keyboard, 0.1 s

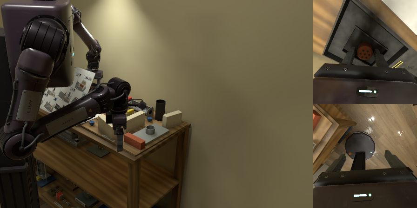R -110 589 959, 0 100 0, 21 0 -98, 110. L -359 705 1751, 0 100 0, -99 0 14, 53. Base. Camera 776, 2 41 91, 100 -6 0

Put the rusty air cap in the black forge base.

L> d3 r9 s4 z5
